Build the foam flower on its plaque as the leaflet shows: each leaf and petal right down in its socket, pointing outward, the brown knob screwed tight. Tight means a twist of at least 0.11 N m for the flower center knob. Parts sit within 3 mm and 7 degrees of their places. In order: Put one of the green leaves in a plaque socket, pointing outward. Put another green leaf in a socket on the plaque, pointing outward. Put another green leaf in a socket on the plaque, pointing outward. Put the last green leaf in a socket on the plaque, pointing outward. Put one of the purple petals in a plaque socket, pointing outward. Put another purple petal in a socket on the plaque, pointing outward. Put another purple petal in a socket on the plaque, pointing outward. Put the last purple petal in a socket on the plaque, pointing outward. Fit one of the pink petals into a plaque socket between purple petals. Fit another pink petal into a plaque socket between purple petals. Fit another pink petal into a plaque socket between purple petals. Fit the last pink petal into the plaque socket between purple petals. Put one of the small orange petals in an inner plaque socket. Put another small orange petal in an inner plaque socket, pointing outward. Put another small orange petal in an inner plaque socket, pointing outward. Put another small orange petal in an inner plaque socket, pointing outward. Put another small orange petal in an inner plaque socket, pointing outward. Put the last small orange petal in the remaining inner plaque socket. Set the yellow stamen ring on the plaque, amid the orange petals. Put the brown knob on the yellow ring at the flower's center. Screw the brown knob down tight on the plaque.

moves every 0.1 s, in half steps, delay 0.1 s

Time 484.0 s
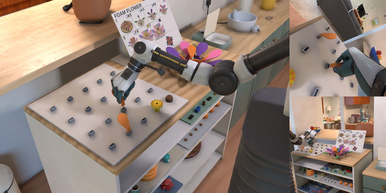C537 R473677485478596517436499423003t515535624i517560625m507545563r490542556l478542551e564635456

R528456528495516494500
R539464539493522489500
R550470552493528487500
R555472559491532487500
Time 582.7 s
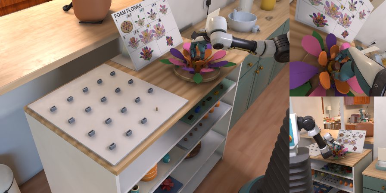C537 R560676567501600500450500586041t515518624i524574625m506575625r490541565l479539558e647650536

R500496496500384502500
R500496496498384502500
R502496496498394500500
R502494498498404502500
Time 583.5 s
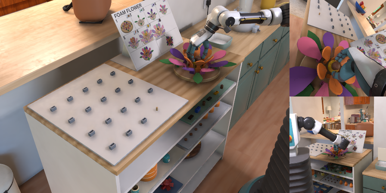C537 R560676566501600501407501463041t515518624i524574625m506575625r490540566l478539559e663626572

R500496500498414500500
R500494498498410500500
R502496496500404500500
R500496496500396500500
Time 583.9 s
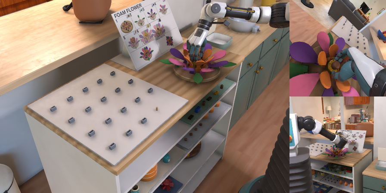C537 R560676567500600500444500417041t515518624i524574625m506575625r490540566l478539559e650626569

R500496494500424500500
R502494494498464500500
R506496499
hold
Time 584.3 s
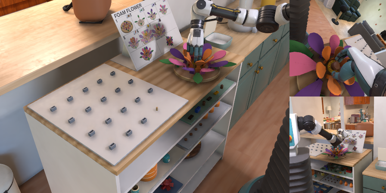C537 R560676566500600500483499401041t515518624i524574625m506575625r490540566l478539559e634626560

hold
hold
hold
hold
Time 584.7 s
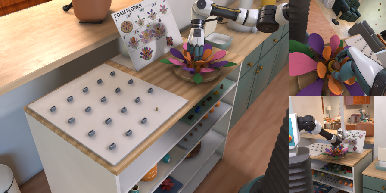C537 R560676566500600499483499401041t515518624i524574625m506575625r490540566l478539559e634626560

Rt500503500i500497500m500497500
R502496498t500504500i500495500m500495500
Rt500504500m500495500
Rt500504500i500495500m500495500
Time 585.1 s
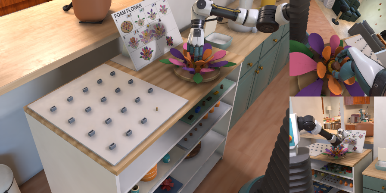C537 R560676566500600500483500401035t515521624i524571625m506571625r490540566l478539559e634626560

Ri500495500m500495500
Rt500503500i500495500m500495500
Rt500503500i500498500m500495500
Rt500504500i500501500m500500499
Rt501505499i499496499m500497499
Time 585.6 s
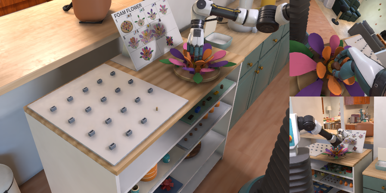C537 R560676566500600500483500401027t515525624i524567626m506566625r490540566l478539559e634626560

Rt501513497i499492498m500493497r500500497l501500498
R502496498502502500500t502520494i498488497m499489496
R502496500502534500500r500500497l501501497
R502496500502574500500t502520494i498488497m499489496r500500497
R502496500500596500500t501520494l501500498
R502496498500596500500t500519494m500489496r500500497l500500498
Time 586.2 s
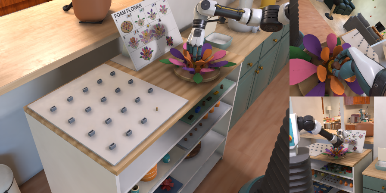C537 R560676566500600501461501408023t516527624i524565626m506565625r490540562l479540556e642627564

R502496498500592502500l500500498
R502498498500588502500r500501497l500500498
R502496498500586502500
R500496498500584500500r500501497l500501498
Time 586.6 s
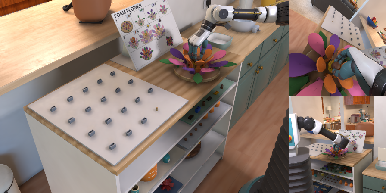C537 R560676566501600500418501443023t515527624i524565626m506565625r490540560l479540554e659625573

R500496496500586500500
R500496496502588500500
R502496496502596500500t501520494r500501499l500501499
R502496498502608500500
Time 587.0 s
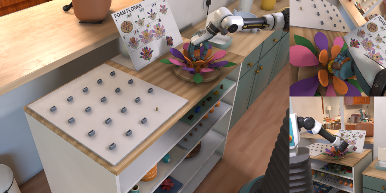C537 R560676566500600499400500506023t515527624i524564626m506565625r490541557l478541552e665632568

R502496498502616500500
R500496498502618498500
R500496498500618498500
R500496496500616498500
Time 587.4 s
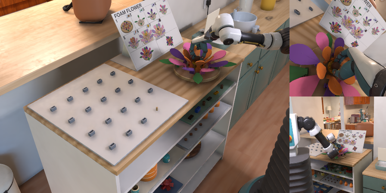C537 R560676567499600499432500573023t515526624i524564626m506565625r490542556l478542551e656648546

R502496496500616498500
R502496496500614498500t502518495i499491497m500491497r500501499
R502496496502584498500t501508498i499496499m500496499
R500496496502542498500t500499500i500501500m500501500r500499500
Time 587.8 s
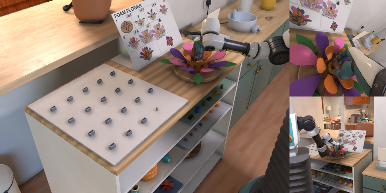C537 R560676567499600499505501600023t514526624i524564626m506565625r490542556l478542551e637648529

R502496496500512498500t500497500i500503500m500502500r500499501
R502496496t500495500i500504500m500504500
Rt501492500i500511499m500509499r500500503l500499501
Rt501495500r500499503l501498505
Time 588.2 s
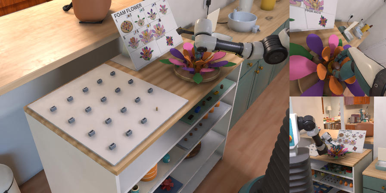C537 R560676567500600500523500597029t514523624i524567626m506568626r490542556l478542551e632646526

Ri500506500m500505500r500499507l500499503
R502496498500498500500i500501500l501498504
R502496500500468500500l501498503
R502496500500426500500i500499500m500499500r500500502
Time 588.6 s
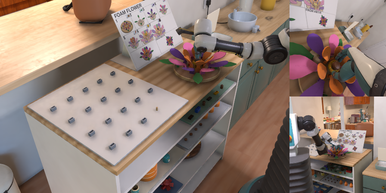C537 R560676566500600500523500597043t515518624i524576625m506576625r490540563l478540555e632646526

R504498500500396500500r500500502l500500502
R504496498500386500500
R502496498500382502500
R500496498500382502500l500500501
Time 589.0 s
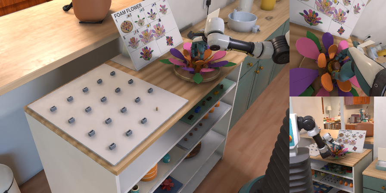C537 R560676567501600500463500593042t515518624i524575625m506575625r490540565l479539558e647650535

R500496496498382500500
R500496496498384500500
R500496496498390502500
R500496496498400502500
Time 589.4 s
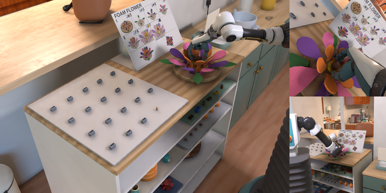C537 R560676567501600501407501537042t515518624i524575625m506575625r490541566l478539559e662641558

R500494496498408502500
R500496498498414500500
R500496500498416500500
R498496502498416500500
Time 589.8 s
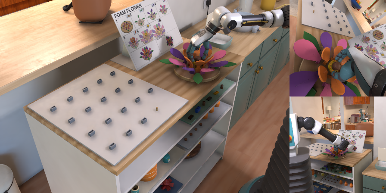C537 R560677566501600501404501473042t515518624i524575625m506575625r490541566l478539559e663627572

R498494500498414500500
R500494498498412500500
R500496498498406500500
R500496498500398500500
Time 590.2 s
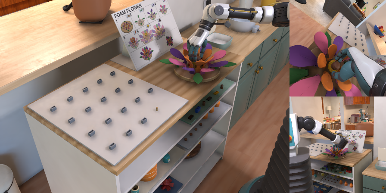C537 R560676566500600501435501424042t515518624i524575625m506575625r490541566l478539559e652626570

R500496494498416500500
R501494492498454500500
hold
hold
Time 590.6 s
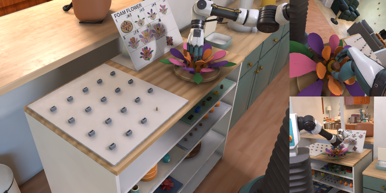C537 R560676566500600499483499401042t515518624i524575625m506575625r490541566l478539559e634626560

hold
hold
hold
hold
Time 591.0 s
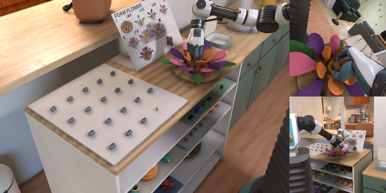C537 R560676566500600499484499401042t515518624i524575625m506575625r490541566l478539559e633626560

Ri500499500m500499500
Rt500504500i500495500m500495500
hold
Rt500504500i500495500m500495500
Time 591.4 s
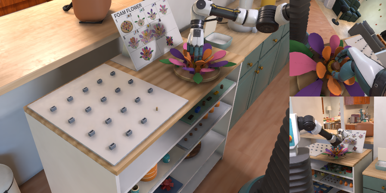C537 R560676566500600499483499401037t515520624i524572625m506572625r490541566l478539559e633626560

Rt500503500i500495500m500495500
Rt500503500i500495500m500495500
Rt500503500i500495500m500495500
Rt500504500i500495500m500495500
